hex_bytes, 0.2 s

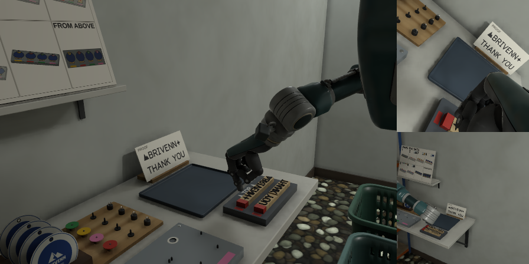R 93 343 689, 0 100 0, -82 0 58, 0, tips 23 46 82, 17 49 125, 6 43 76, -10 40 70, -22 39 61. Base. Camera 412, -1 29 96, 100 3 0

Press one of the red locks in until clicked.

7F27EB82B800800800FFF7F17F07F97FC7E9802800800800800800800800800800800800800
